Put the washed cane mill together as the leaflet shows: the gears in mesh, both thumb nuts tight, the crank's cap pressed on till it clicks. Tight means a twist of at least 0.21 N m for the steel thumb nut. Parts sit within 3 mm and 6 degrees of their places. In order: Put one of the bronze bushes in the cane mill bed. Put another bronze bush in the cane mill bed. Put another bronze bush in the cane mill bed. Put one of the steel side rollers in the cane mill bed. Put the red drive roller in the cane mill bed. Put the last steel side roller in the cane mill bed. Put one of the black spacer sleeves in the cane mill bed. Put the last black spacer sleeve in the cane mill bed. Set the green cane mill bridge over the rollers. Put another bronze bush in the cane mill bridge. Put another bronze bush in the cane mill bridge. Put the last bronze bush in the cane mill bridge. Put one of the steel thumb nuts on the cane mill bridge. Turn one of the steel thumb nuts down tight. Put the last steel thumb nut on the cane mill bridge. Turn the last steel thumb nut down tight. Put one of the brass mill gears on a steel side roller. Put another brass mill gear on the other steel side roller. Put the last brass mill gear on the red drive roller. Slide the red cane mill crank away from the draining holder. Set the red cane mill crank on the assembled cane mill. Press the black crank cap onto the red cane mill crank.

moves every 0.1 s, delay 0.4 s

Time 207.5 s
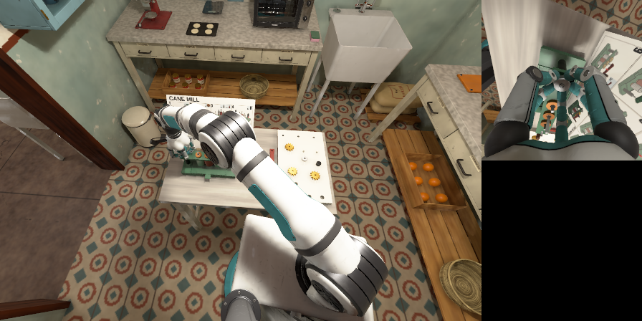C560 R436707379500600500585500553024t500481647i519493646m512517647r489516647l481494646e497592315

R501498499501538500500
R501498499501530500500i488511493m489488492l514500493
R501498499500515500500i488512492m487489492r504483492l514499493
hold
Ri488513492m486490492r502482492l514498493
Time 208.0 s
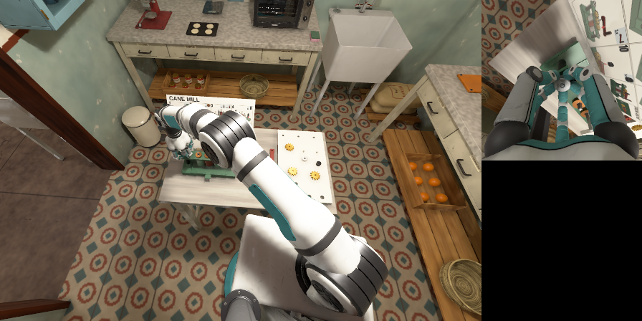C560 R436707379500600500598500478024t500481647i519491646m515515647r491518646l481496646e497592315

hold
Rt500507497i493506496m492494496r503491496l508499497
R501498499500500500500t500501500i499500500m500499500r501499500l501500500
R501498499500494500500t500499500i500499500m501500500r500501500l499500500
R501499499500483500500i501500500
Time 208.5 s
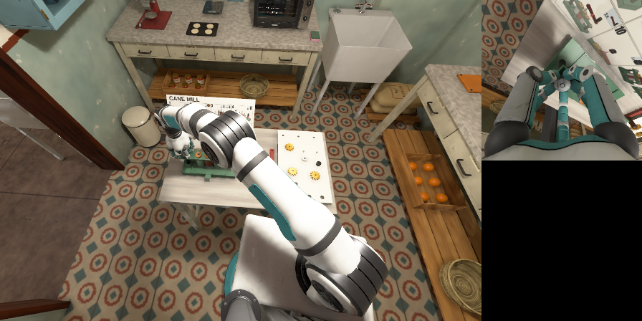C560 R436707379500600500596500472024t500481647i519492646m514515647r491518647l481496646e497592315

R501499499500470500500t500499499m500501499r499500499l499500499
R501499499500459500500i501500499m501501499r499501499
R501499499500460500500t500495499i504499499m503503499r498503499l496500499
R501498498500478501500t500494500i505500500m501504500r496503500l495498500
Rt500496500i504501501m500504500r496501500l495497500
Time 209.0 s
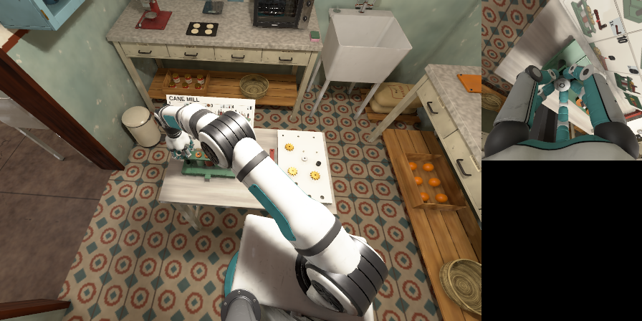C560 R436707379500600500600500506029t500478647i520490646m516516647r490520647l479495646e497592315

Rt500499500m498503500l498497501
R501499499l501499501
Rt500503500i498502500m497498500r500497500
Rt500505500i495502500m497497500r502496500l504501500
Rt500505500i495502500m497496500r502496500l505501500
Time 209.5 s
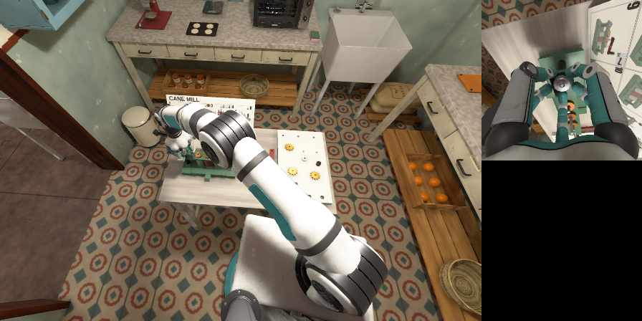C560 R436707379500600500594500534037t500473647i525491647m516520646r486522646l474492646e497592315

Rt500505500i495502500m497496500r503496500l505501500
Rt500505500i495502500m497496500r503496500l505501500
Rt500501500i499501500m500499500r500499500l505502500
Rt500502498i496501498m498497498r502497498l503501498
Rt500506496i490503495m494492495r506492495l508503495
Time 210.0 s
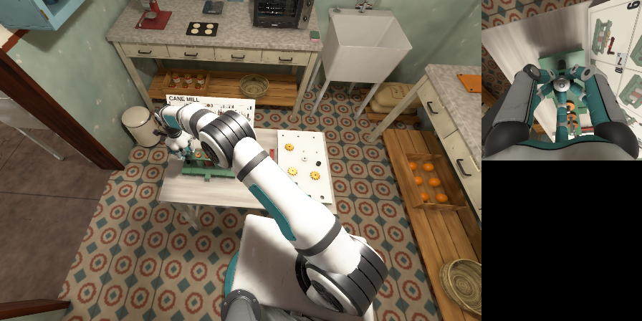C560 R436707379500600500594500534028t500479647i520493647m513518647r487518647l479493647e497592315

Rt500511495i485505492m491487492r509487492l513504492
Rt500511495i484505491m490487492r510486492l515505492
hold
R501498498500504500500t500514492i480507487m488483488r512483488l519507489
R501498498500515500500t500517490i476508484m485480485r514479485l523508486
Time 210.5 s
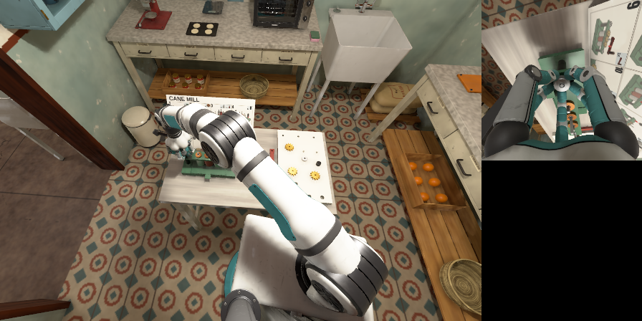C560 R436707379500600500594500534025t500480646i519494647m512516646r488517646l481494646e497592315

R501498498500524500500i475508484m485480484r514478484l523508485
R501498499501527500500t500517490m483481484r512478485l523506486
R501498499501523500500i476511484m481482484r511477485l523503486
R501498498500512500500i478513484m480484485l524500486
Ri479515485m478486485r508475485l525497486
Ri480517485m477486485l525496486
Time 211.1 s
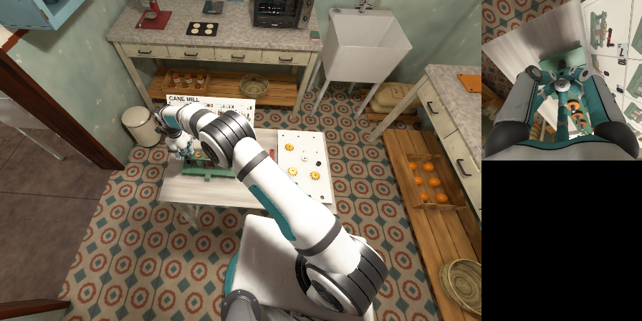C560 R436707379500600500600500509024t500481646i518491646m515514646r491518646l481497646e497592315

Rm477487485r507475485l526495486
R501498498500501500500t500521487i474519479m473482479r510470479l531496480
R501498499500503500500t500522486i473520477m472481478r511469478l533496479
R501498499500507500500i473521477m471482478r511468478l533495478
R501498498500512500500r510468478
R501498498500516500500i474521477m471482478l534494478
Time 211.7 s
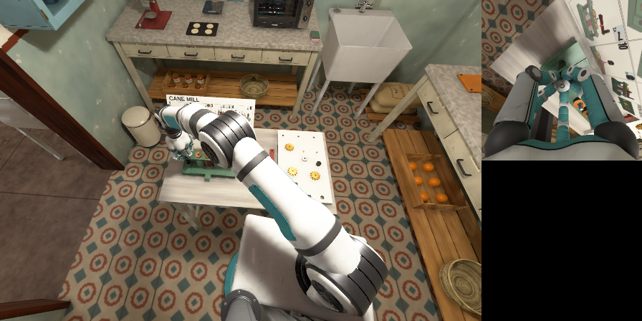C560 R436707379500600500600500494023t500481646i516490646m515512646r492518646l481498646e497592315

R501498498500517500500
R501498498500514500500i474522477m470483478l534493478
R501498498500508500500
Rt501522486i474523477m469484477r510468477l535492477
hold
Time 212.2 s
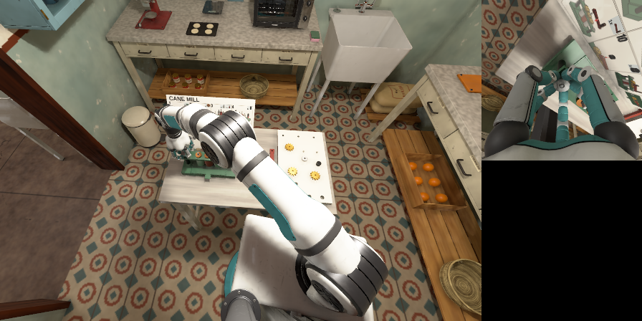C560 R436707379500600500597500476023t500481646i516491646m515513646r491518646l481497646e497592315

R501498498501502500500t501522486i474524477m468484477l535491477
hold
R501498498500502500500
Rt501514492i481510488m481487487r508480488l524499487
R501497497t500502499i496500498m497497498r502496498l502504499
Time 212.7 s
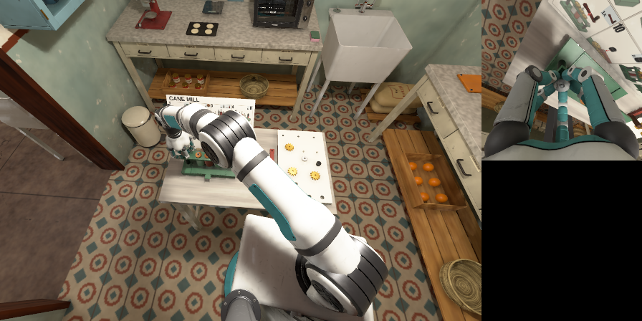C560 R436707379500600500595500467023t500481646i517493646m514513646r489517646l481495646e497592315

Rt500499500i502497501m503499500r503499499l490511504
Rt500498500m502500500r502499499l490510503
Ri501499500r501499499l493508502
R501498498t500499500i500499499m499501499r500499499l497504500
Rt500496500i503499499m501503499r498502500l495502500
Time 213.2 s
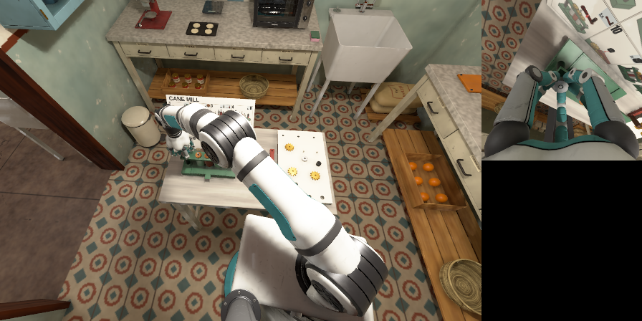C560 R436707379500600500594500466025t500481646i517495646m513514646r487519647l490483643e497592314

Rt500491500i508497499m503508499r494506500l490501500
R501495498t500489500i513496499m505513500r492509500l488499500
R501489499t500488500i513496500m505513500r492510500l488497500
R503481499500499500500m504508501
R508471499500498500500i504499501l496498501
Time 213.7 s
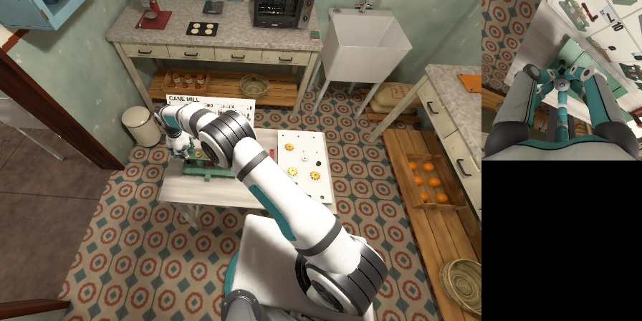C560 R436707379500600500594500466031t500477646i521493646m516517646r487520646l478492646e497592315

R517467499500495500500
R532471500500490500500r499500500
R545479501500487500500
R551488501500485500500t500500501
R552494501500484499500
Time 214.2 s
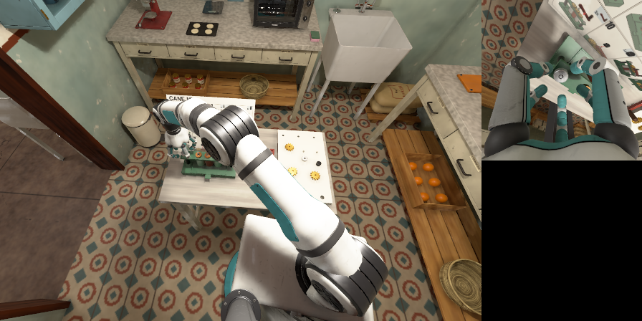C560 R439695379500600500595500470058t500463646i535488647m522529646r479530646l465489647e500582313

R552499501500484499500
R552502501500484500500
R553504500500484500500
R553505500500484499500
R552507501500484499500
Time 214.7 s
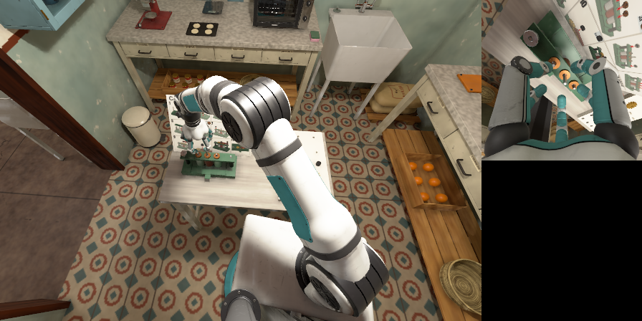C560 R466690380500600500600500498058t500463647i535488647m522529646r478530646l465489647e514566313

R552508501500484500500
R552510500500484500500
R552510501500484499500
R551510501500484499500
R551511500500484500500
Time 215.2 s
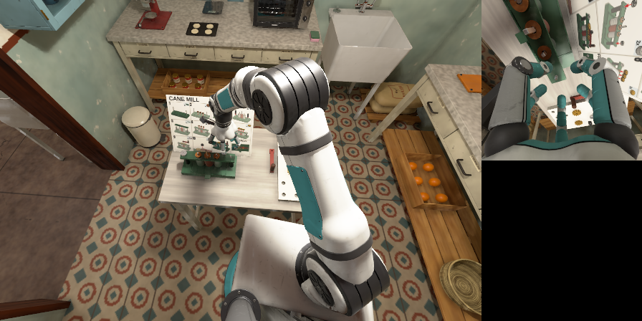C560 R492693381500600500597500526058t500463647i535488647m522529646r478530646l465489647e526560315

R551512500500484500500
R551513501500484499500
R551513501500484499500
R551513501500484500500
R550514500500485500500
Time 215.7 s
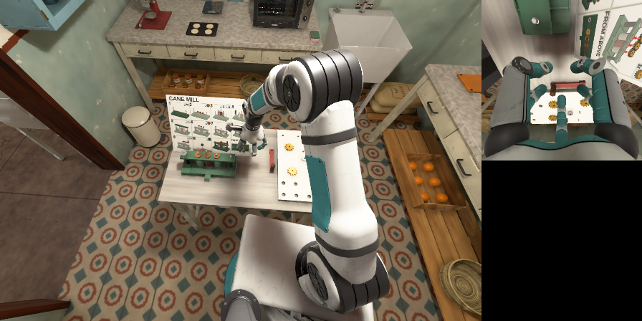C560 R520700382499600500584501554058t500463647i535488647m522529646r478530646l465489647e539559319

R550515500501485499500
R550515501501484499500
R550516501500484500500
R550516501500485500500
R548516500500485499500
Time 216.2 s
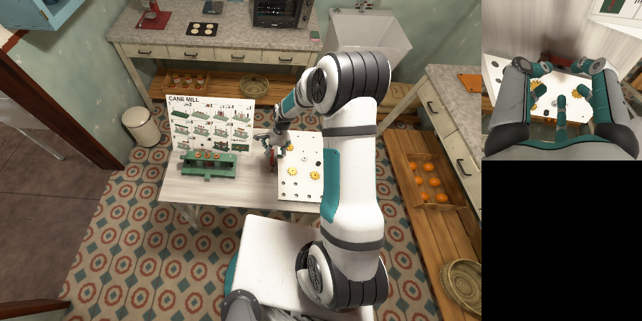C560 R548708383499600500564501577058t500463647i535488647m522529646r478530646l465489647e553563324

R544515501501486499500
R537514501501489500500
R526511499500492500500
R515506499500495499500
R506502499
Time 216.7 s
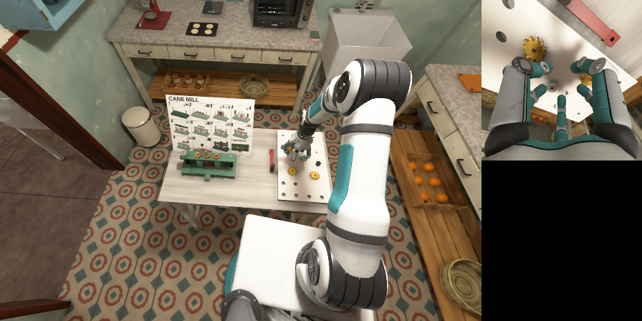C560 R575717384500600500538500592058t500463647i535488647m522529646r478530646l465489647e568571328

hold
hold
hold
hold
hold
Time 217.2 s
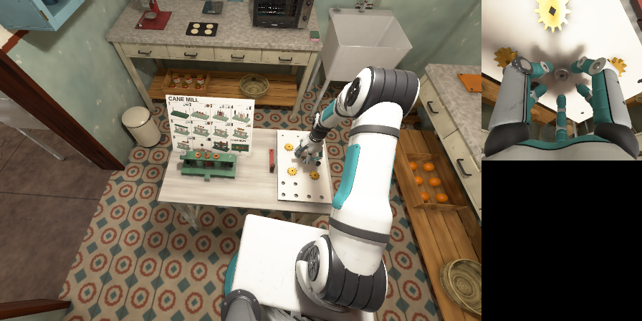C560 R585722384500600500528500596058t500463647i535488647m522529646r478530646l465489647e572575329

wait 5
R500505499t500504500i497501500m498498500r502498500l504501500
R500511499t500506500i495502500m497497500r503497500l506501500
R500513499t500506499m497497500
R501511499t500506499i495502500m497496500r502497500l506502499
R501508499t500505500i495502500m497496500r502497500l506502500
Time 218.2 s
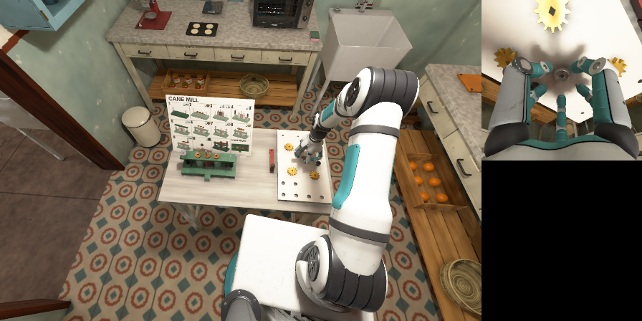C560 R585723385500600500528500596057t500464647i535488647m522529646r478530646l466489647e572575329

R501505499t500504500i495502500r502497500l505502500
R500502499t500504500i495502500m497496500r502497500l505502500
R500500499t500505500i495502500m497496500r502497500l505502500
Ri495501500m497496500r502497500l505502500
Rt500504500i495501500m497496500r502497500l505502500
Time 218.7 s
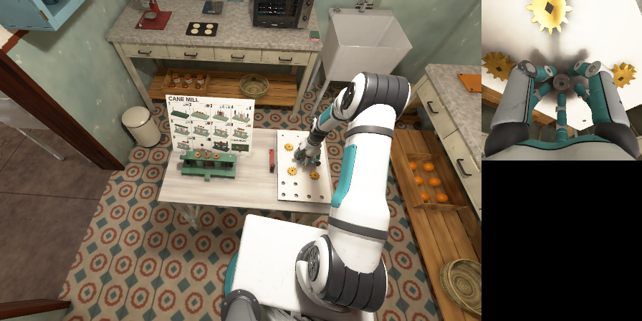C560 R585729384500600500528500596042t500473646i527492647m517524646r482525646l475492647e573580331

Rt500505500i495502499m497496500r502497500l506502499
Rt500505500i494502499m497496500r502497500l503501499
Rt500501500i499500499m497496500r502496500l501500499
Rt500499499m500500499r503496500
Rt500499499
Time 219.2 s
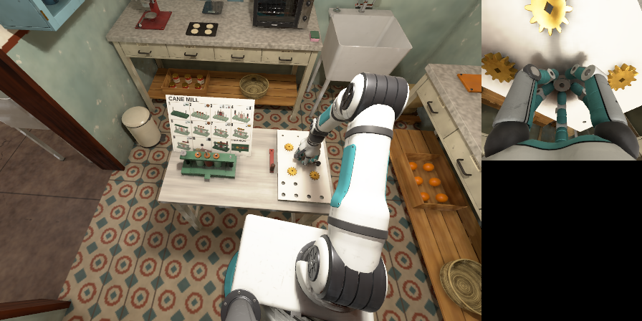C560 R585729385500600500528500596031t500479647i521493647m513519647r485521646l480494647e573580332

Rr503496500
R501498499t500505499i494502498m496493498r502497498l506502498
R500491499t500509497i488504495m492489495r506492495l511504495
R498483499500499500500t500512495i484505492m490485492r508489492l516505492
R490474498500495500500t500511494l515505491
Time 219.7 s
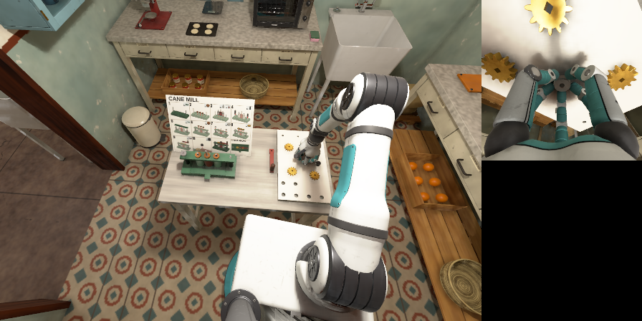C560 R585729385500600500528500596028t500479646i521493647m513519646r487517647l480494647e573580332

R481469496500490500500
R470469496500485500500r508489493l514505492
R461473496500481500500
R457478496500479500500
R456482495499479501500
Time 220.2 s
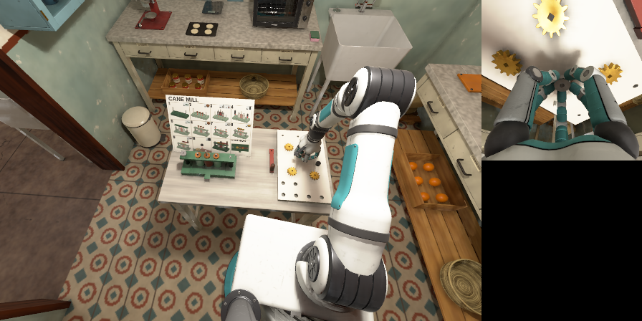C560 R580719384500600500520500598024t500481646i519493646m512517647r488517646l482494646e569571328

R456485495499479501500
R457486495500478500500
R457488494500478500500
R457490495500479501500
R457491495500479501500
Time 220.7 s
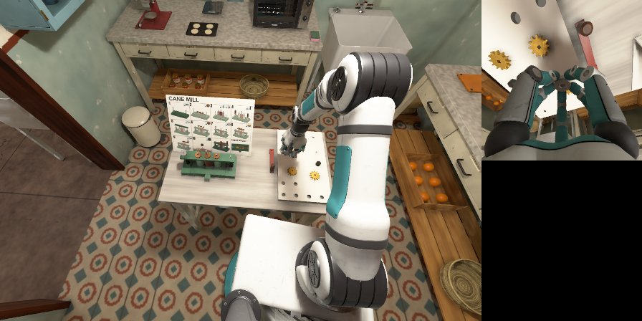C560 R554707382501600500477500597024t500481646i519493646m512517647r488517646l482494646e556562322

R457492495500479501500t500510495i486506492m491485491r507489493
R457493495500479501500
R456493496500478500500
R456494495500478500500
R457495495500479501500
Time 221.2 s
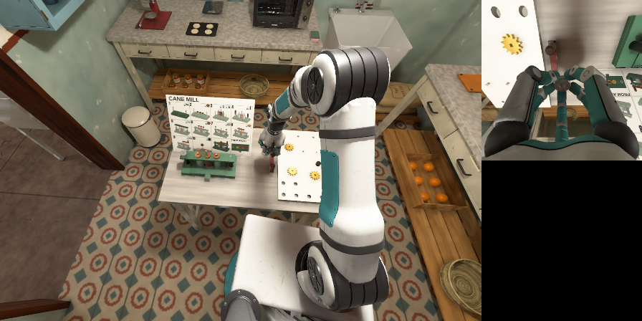C560 R532702380500600500443500582024t500481646i519493646m512517647r488517646l482494646e543558319

R457496495500479501500
R458496495500479500500
R461497495500481500500
R466498496500483501500
R476501497500487501500m491484490r506488493l513506493
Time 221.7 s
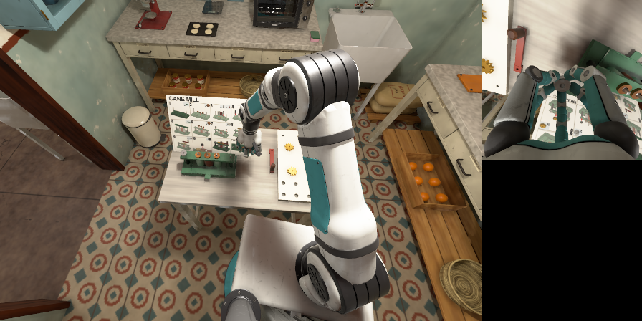C560 R505700378501600500412500548024t500481646i520494646m512517647r488516646l482494646e531559316

R485502497500492501500
R493500498
hold
hold
hold
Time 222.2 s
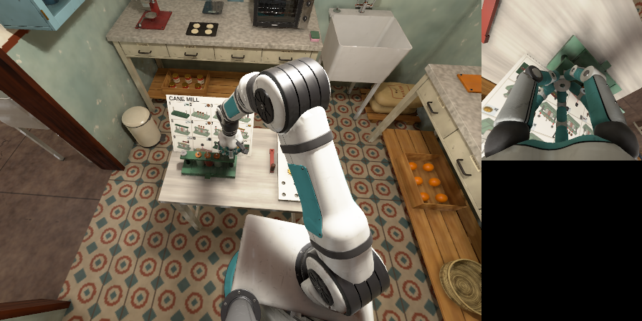C560 R491700376500600500403500525024t500481646i519494646m512517646r488516646l481494646e523562315

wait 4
R503502496
R505505494
R504505495
R502503498
R501503499
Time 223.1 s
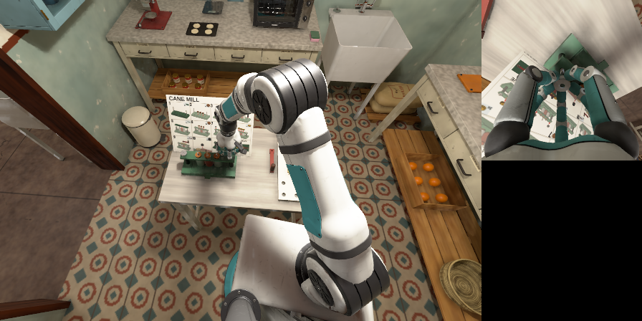C560 R491701376500600500403500525024t500481646i519494646m512517646r488516646l481494646e523562315

R500503499
R500503498
R501504498
R501505499
R501505499i486505492m492483490r507489494
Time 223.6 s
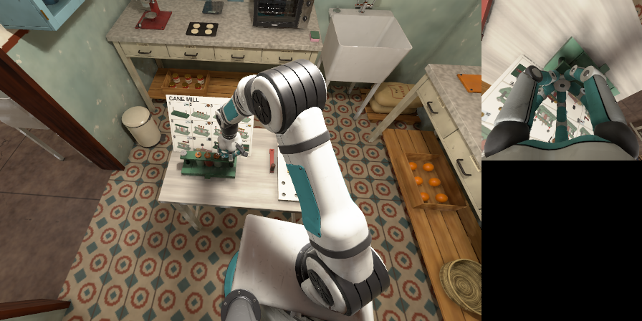C560 R492703375500600500403500525024t500481646i519494646m512517646r488516646l481494646e523563316

R501502499
hold
hold
R501500499500512500500
R501500499500525500500
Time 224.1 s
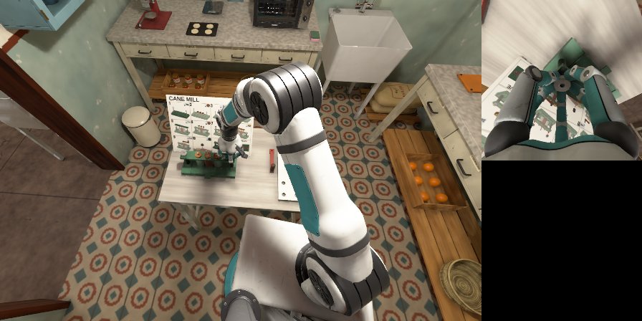C560 R491706375500600500403500525024t500481646i519493646m512516646r488516646l481494646e522565317

R501501499500537500500
R501501499500547500500
R501500499500551500500
R501500499500551500500
R501501499500551500500t500510495i486507492m490485490r505489494l513505493
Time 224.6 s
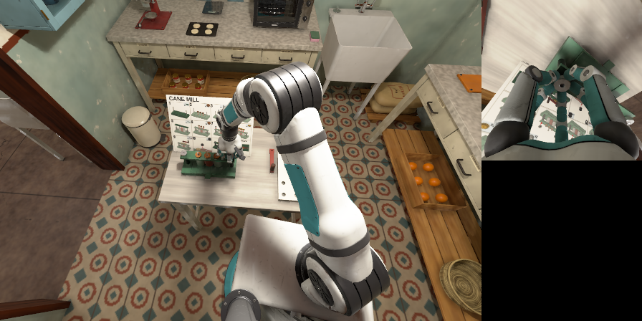C560 R491706375500600500413500549024t500481646i519493646m513516646r488516646l481494646e522565317

R501501499500552500500
R501500499500552500500
R501500499500551500500
R501501499500551500500
R500501499500551500500
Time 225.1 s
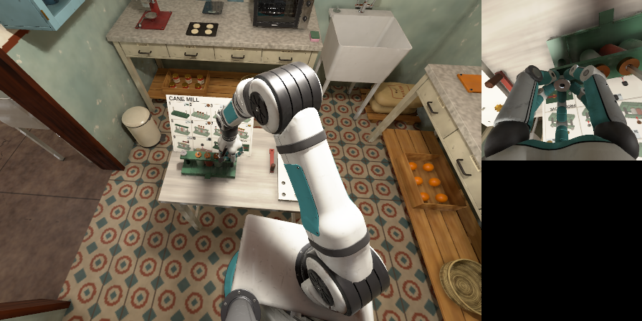C560 R491706375500600500490500600024t500480646i519492646m512516646r488516646l481494646e522565317

R500500499500552500500
R501500499501552500500
R501500499501551500500
R500500499500551500500
R500500499500551500500
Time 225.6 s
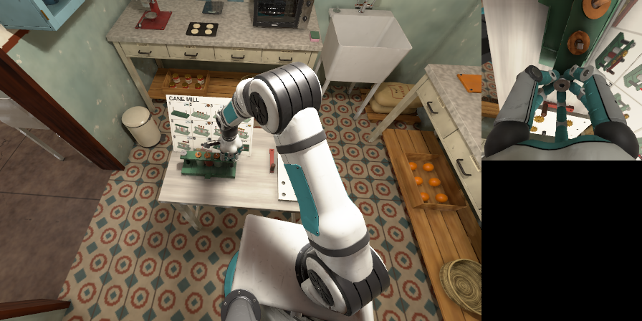C560 R491706375500600500577500564024t500480646i519493646m512516646r488516646l481494647e522565317

R500500499500547500500
R500500499500540500500
R501500499500535500500
R501500499501534500500i487506493l514504493
R501500499501525500500
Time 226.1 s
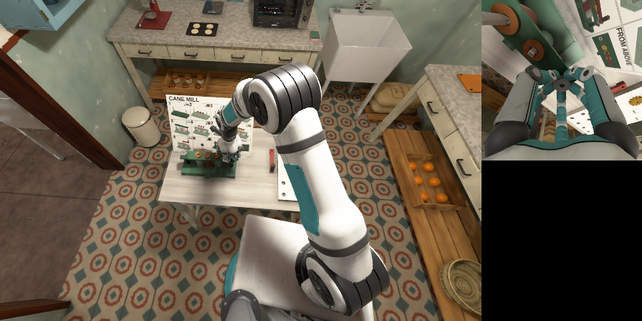C560 R491706375500600500596500473024t500480646i519493646m512516646r487516646l481494647e522565317

R500500499500511500500
hold
hold
Rt500507496i491504495m494488493r504492496l510504495
R501500499500497500500t500502499i497501499m498496498r501498499l503501499
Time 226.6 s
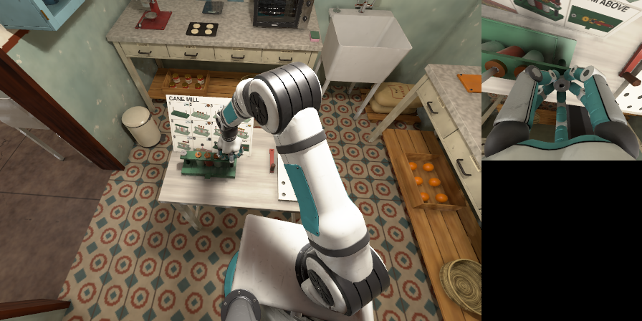C560 R491706375500600500567500425024t500480646i519493646m511516646r487516646l481493646e522565317

R501500499500487500500t500499500i501500500m500501500r500501500l499500500
R501500499500476500500r500501500
R501500499500463500500t500499500i501499500m501500500r500501500l499500500
R501500499500453500500t500499500
R501499499500449500500t500496500i503499500m503501500r498503500l497499500
